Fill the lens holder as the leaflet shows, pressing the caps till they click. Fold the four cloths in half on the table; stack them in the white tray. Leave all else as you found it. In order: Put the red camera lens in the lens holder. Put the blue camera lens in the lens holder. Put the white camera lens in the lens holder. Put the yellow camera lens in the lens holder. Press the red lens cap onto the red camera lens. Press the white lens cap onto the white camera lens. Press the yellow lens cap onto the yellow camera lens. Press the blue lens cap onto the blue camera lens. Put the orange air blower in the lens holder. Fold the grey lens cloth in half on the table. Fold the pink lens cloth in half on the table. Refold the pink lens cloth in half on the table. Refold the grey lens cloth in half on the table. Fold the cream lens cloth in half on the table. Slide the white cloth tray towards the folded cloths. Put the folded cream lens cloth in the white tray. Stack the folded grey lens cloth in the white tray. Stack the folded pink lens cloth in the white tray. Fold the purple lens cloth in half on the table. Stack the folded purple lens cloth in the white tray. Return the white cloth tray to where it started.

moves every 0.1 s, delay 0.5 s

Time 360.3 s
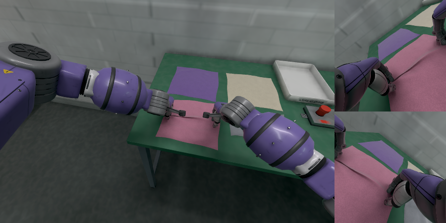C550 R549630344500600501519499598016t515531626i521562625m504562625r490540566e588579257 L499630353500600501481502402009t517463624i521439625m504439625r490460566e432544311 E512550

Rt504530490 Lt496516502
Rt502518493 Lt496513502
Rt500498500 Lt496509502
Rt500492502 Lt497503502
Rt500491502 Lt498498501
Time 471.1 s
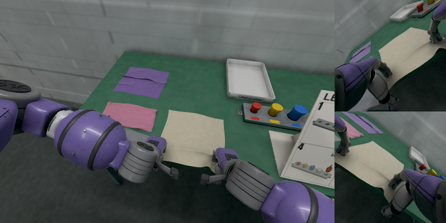C550 R540630293499600495521505598060t515509625i524585625m506585625r490540566e597585226 L491630302499600494479494402060t515491624i523416625m507416625r490460566e417557301 E512550

hold
hold
Rm500493500
Lm499502501
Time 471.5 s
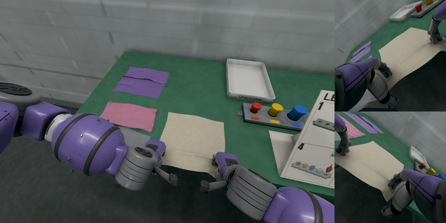C550 R539630289499600495521505598060t515509625i524584625m507585625r490540566e598585225 L490630299499600494479494402060t515491624i523416625m506416625r490460566e416558300 E512550

hold
Rm499493500
R500502497t500496500i500504500m499498501 L500500500t500504500i501496500m500498500
R500497498t500494500i500506500m499501501 L500495501t500506500i501494500m500494500
R500494498501500500500m499502501 L500492502501500500500m500493500e501494503
R500497499508501499500m500504500 L500495501507500499500m500495500
R500503498514501497500m500504499 L500502499512500498500
R500506497516500496500m501504499 L500505499514500497500m500500499
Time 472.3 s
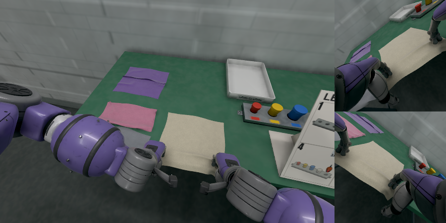C550 R539630289499600495521505598061t515509625i524585625m506585625r490540566e598585225 L490630299499600494479494402061t515491624i523415625m506416626r490460566e416558300 E512550

R500507497517500496500 L500505499514500497500
R500508497518500497500m500501500 L500506499514500497500
R499508498518500497500 L500506499514500497500
R499508498517500496500 L499506499514500497500
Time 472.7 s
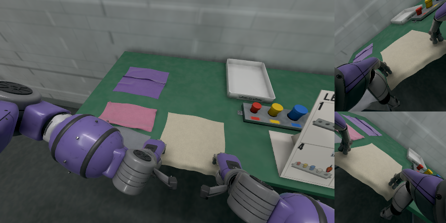C550 R540629289501600505522495598071t515503625i524590625m506588626r490540566e598585221 L490628299500600503479503402072t515496624i524410625m506409626r490460566e417559300 E512550

R499508498517500496500e495504488 L499507499514500497500e499520486
R500508498518500496500 L499507499514500497500e497523481
R501507501516500497500 L499506501513500497500e496520482
R502504507509499498500 L502503507e494511488
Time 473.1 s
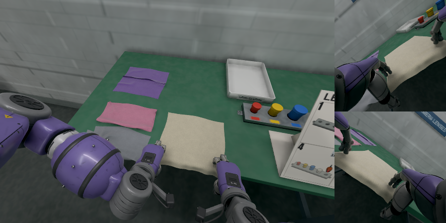C550 R540632289506595530521469593072t515503625i524590625m506590625r490540566e597586212 L490630300505597523480524405072t515497624i524410625m506409625r490460566e419566297 E512550

R503501513 L503501513e493504493
R504500516500500500500 L503500516501500500500e496498499
R504502516 L503501516
R503501516 L504501516
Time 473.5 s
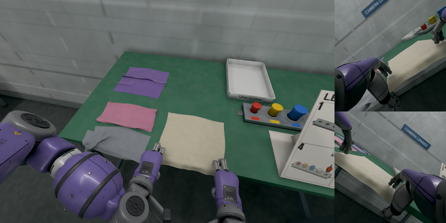C550 R540634289511584553518446582072t515503625i524590625m506590625r490540566e594588208 L490632301509590542481543412072t515497624i524410625m506409625r490460566e418574291 E512550

R502501513 L504501514
L502501509
R501500502
hold
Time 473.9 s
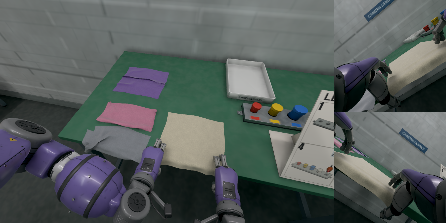C550 R541635296512583555517444581072t515503625i524590625m506590625r490540566e594589211 L491633307509589545481546413072t515497624i524410625m506409625r490460566e416575289 E512550

hold
hold
hold
R499500497 L499501496
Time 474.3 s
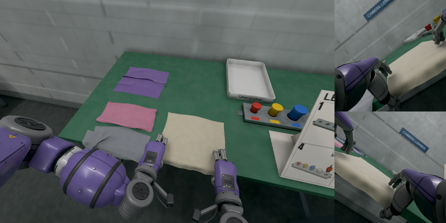C550 R542635299512583555517444581072t515503625i524590625m506590625r490540566e593589212 L492633311509589545481546413072t515497624i524410625m506409625r490460566e417574290 E512550

R498500494 L498502492
R498500493 L498502490
R499500494 L498502491
R499501496 L499503494
R500503498 L499504498
R500504499 L500504500e502499502
R500503500 L500504500
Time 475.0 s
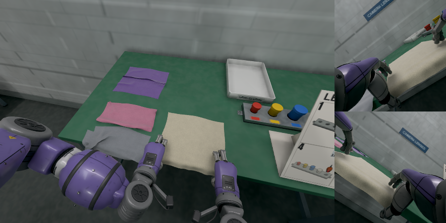C550 R541635297512583555517444581072t515503625i524590625m506590625r490540566e593589211 L492633309509589545481546413072t515497624i524410625m506409625r490460566e416575289 E512550

R500502502 L500502503
R501501505 L500501504
R501500506 L501499506
R501499505 L501500506
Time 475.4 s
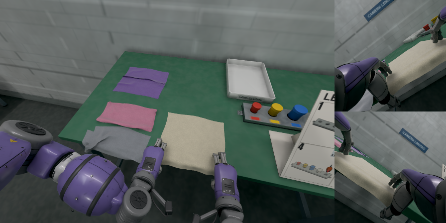C550 R541636296512583555517444581072t515503625i524590625m506590625r490540566e593589211 L491635307509589545481546413072t515497624i524410625m506409625r490460566e417576289 E512550

R501499505 L501500506
R501500505 L501500505
L501500503
R500500501
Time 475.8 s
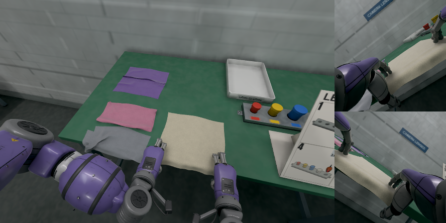C550 R542636297512583555517444581072t515503625i524590625m506590625r490540566e593589212 L491636308509589545481546413072t515497624i524410625m506409625r490460566e417575289 E512550

hold
hold
R499500495 L499500495
R498500491 L498500490
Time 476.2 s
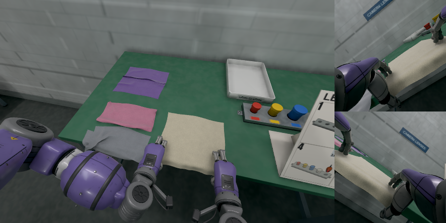C550 R542636299512583555517444581072t515503625i524590625m506590625r490540566e593589212 L492635310509589545481546413072t515497624i524410625m506409625r490460566e417575290 E512550

R499502493 L498502492
R500504498 L499504498
R500504502 L500503502
R500503504 L501502504m500501501
R501502505 L501502506i499500501
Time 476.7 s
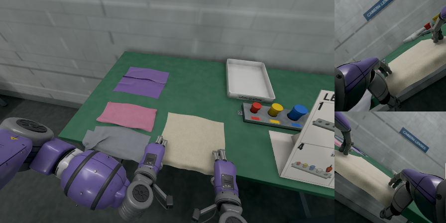C550 R542636298512583555517444581072t515503625i524590625m506590625r490540566e593589211 L492635309509589545481546413072t515497624i524410625m506409625r490460566e417575289 E512550

R501502506m501500500 L502503507e502497505
R502502507 L502503507
R502502506 L501503507m501497502
R501502504i499500500 L501503505
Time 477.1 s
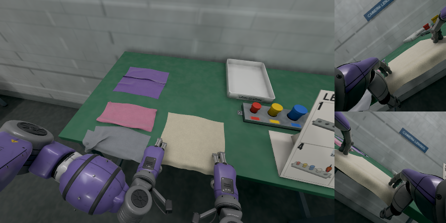C550 R541637297512583555517444581072t515503625i524590625m506590625r490540566e592590211 L492636308509589545481546413072t515497624i524410625m506409624r490460566e417576289 E512550

Rm500501501 Lm501496502
hold
L500503502
R501502502
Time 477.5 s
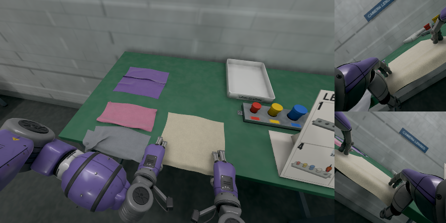C550 R542637299512582555517443581072t515503625i524590625m507590625r490540566e592590212 L492636310509588546482547413071t515497624i523410626m506412624r490460566e418575290 E512550

Ri500499501m500500501 Li501500499m500498501
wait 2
R501501502496500501500e503498505 L500502499
R502501503494500501500e504497507 L499502497
R502501503493500501500i501500500m499500501 L499502496
